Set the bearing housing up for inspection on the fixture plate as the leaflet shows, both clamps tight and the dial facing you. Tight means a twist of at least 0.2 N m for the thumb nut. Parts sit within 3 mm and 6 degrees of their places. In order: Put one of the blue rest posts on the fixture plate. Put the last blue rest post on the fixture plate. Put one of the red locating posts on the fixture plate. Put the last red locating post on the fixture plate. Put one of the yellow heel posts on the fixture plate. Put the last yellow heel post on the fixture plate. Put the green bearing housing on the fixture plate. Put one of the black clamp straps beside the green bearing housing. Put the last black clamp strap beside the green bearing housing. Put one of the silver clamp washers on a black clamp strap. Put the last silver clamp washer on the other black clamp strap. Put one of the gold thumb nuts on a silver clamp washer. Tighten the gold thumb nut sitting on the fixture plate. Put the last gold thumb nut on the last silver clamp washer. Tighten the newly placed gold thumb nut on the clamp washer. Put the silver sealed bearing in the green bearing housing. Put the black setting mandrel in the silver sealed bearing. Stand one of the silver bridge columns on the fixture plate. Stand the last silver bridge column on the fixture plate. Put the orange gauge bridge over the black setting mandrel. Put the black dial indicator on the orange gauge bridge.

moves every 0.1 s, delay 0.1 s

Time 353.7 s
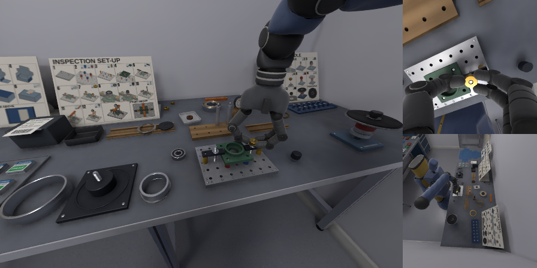C534 R538563330500600500594500465014t500480658i515517660m485517660e643468298 E497534

R499498501500550500500
R499498500500550500500e502503500
R500499500500550500500
R500499500500550500500e503503500
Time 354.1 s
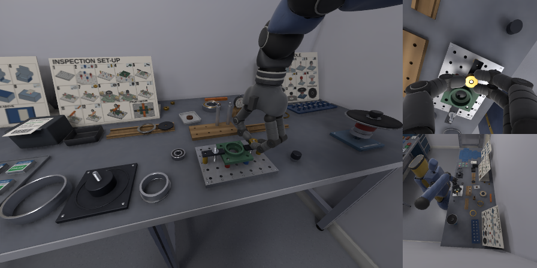C534 R538563331500600500546500411014t500481658i515517660m485518660e644468298 E497534

R500499500499550500500
R500498500500550500500e503503500
R500499500500549500500
R500499499500549499500e502503500
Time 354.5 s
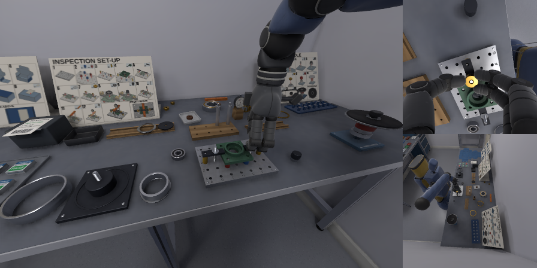C534 R539563331500600500475500403014t500481658i515518660m485518660e644469298 E497534

R500499499499550500500
R500499499500550500500e503502500
R500499499500549500500
R499499499500549499500e502502500
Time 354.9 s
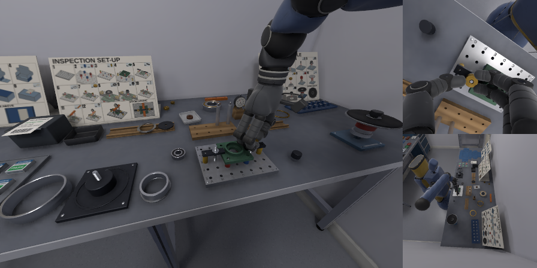C534 R540563330500600500417500444014t500481658i515518660m485518660e645470298 E497534

R499499499500548500500
R499499499500548500500e503503500
R499499499499548500500
R498499499499547500500e502502501
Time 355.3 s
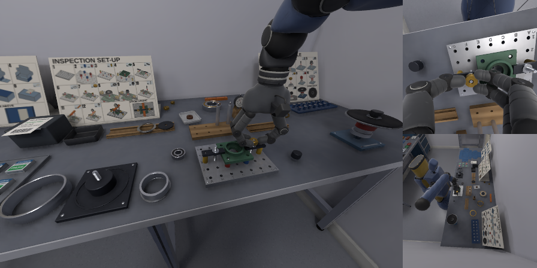C534 R540563330500600500401500512014t500481658i515518660m485517660e645470299 E497534

R498499499500547500500
R498499499500548500500e502503500
R498499499500548500500
R498499499500543500500
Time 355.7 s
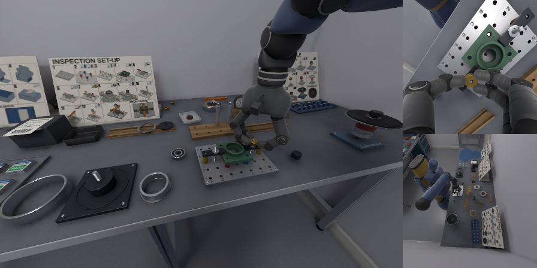C534 R539563329500600500432500573014t500480658i515517659m485517660e645470299 E497534

R499499500500526500500e503503500
hold
R499499499500501500500
hold
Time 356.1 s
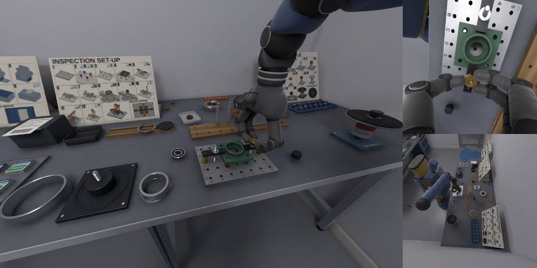C534 R539563329500600500467500594014t500480658i515516659m485516660e645470300 E497534

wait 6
Rt500505498i500496498m500496498
Rt500502499i500499499m500498499
Rt500499500i500501500m500501500
Rt500498500i500502500m500502500
Rt500497500i500503500m500503500
Rt500496500i500504500m500504500
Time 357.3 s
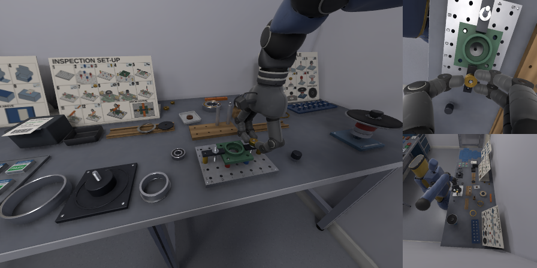C534 R539563329500600500466500594018t500478658i515518660m485518660e645470300 E497534

hold
Rt500499500i500503500m500503500
Rm500502500
hold
R499499499500497500500m500501500
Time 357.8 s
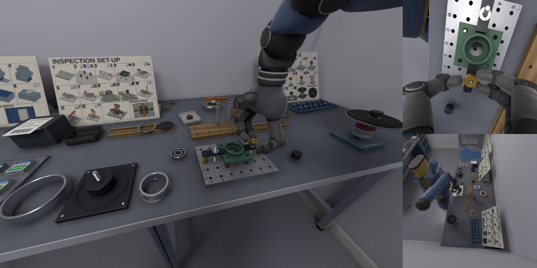C534 R539563329500600500466500594025t500475658i515522660m485522660e645470300 E497534

R500499500500480500500
R500499500500462500500e503501499
R500498500500453500500
R499498500500452500500e502500498
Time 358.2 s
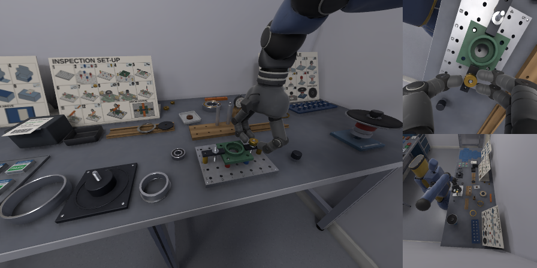C534 R539563330500600500442500581025t500475658i515523660m485523660e645471300 E497534

R499499500500452500500
R499499500500451500500e501500498
R499499500500451500500
R499498500501451500500e501500498
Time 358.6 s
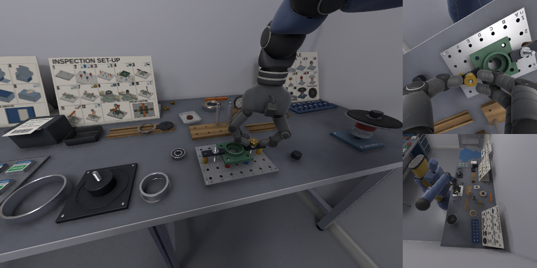C534 R539563330500600499405500532025t500475658i515523660m485523660e645470299 E497534

R499498500501451500500
R499498500500452500500e501500499
R498499500500452500500
R498499500500451500500e500500499
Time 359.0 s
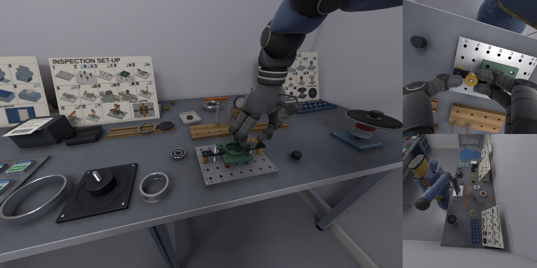C534 R539563330500600499411500454025t500475658i515523660m485523660e645470299 E497534

R498499500500451500500
R498499499501452500500e501500498
R498499499501452500500
R498499499500451500500e501500498
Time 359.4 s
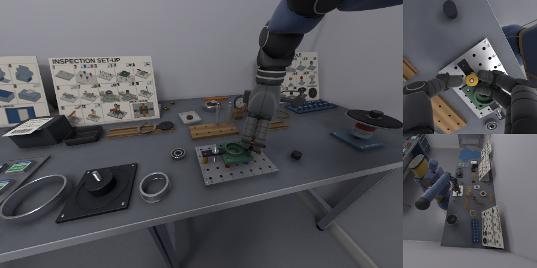C534 R539563331500600499455499410026t500475658i515523660m485523660e644469299 E497534

R498499499500451500500
R498499499500452500500e501500498
R498498499500452500500
R498498498500452500500e501499498
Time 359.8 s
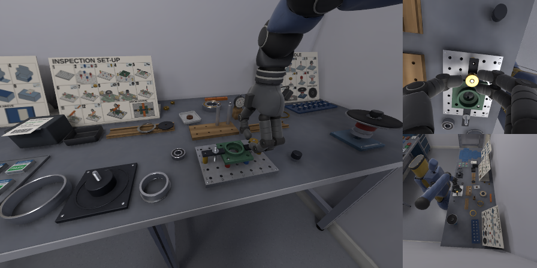C534 R538563331500600499534500406026t500475658i515523660m485523660e643468298 E497534

R498499498501451500500
R499499498501451500500e502500498
R499499498500452500500
R499498498500451500500e502500497
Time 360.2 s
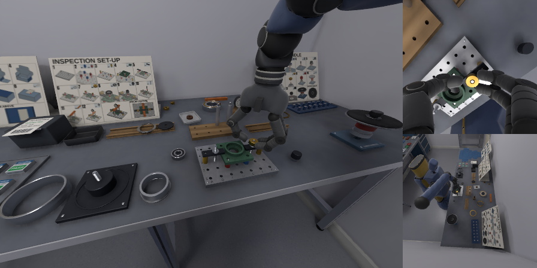C534 R538563331500600500587500451026t500475658i515523660m485523660e643467298 E497534

R498498498500451500500
R499498497500451500500e502500497
R499499498500452500500
R500499498500452500500e503501497
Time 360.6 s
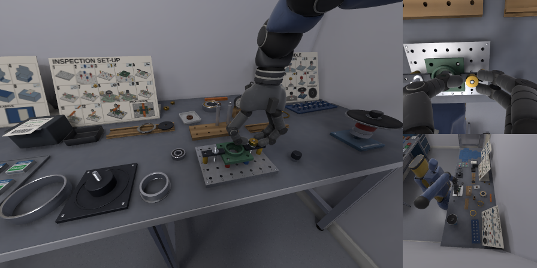C534 R538563330500600500598500520026t500475658i515523660m485523660e643467297 E497534

R500499498500452500500
R500498498500451500500e503501497
R500499499500451500500
R500499499500453500500e503501497
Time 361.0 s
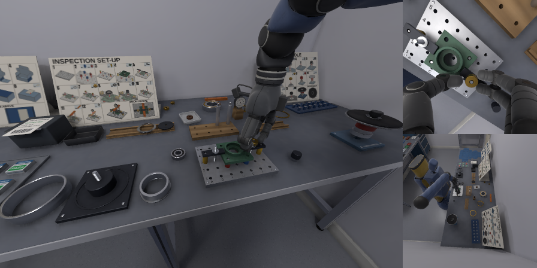C534 R538563329500600500561500579026t500475658i515523660m485523660e643466296 E497534

R500499499500468500500
R499498499500486500500
R499499499
hold
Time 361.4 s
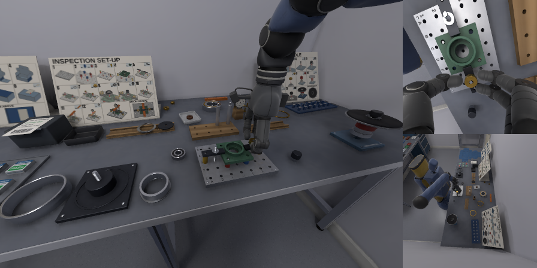C534 R538563329500600500518500598026t500475658i515523660m485523660e643466296 E497534

hold
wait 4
R500499499
R501499499t500505500i500496500m500496500
Rm500495500
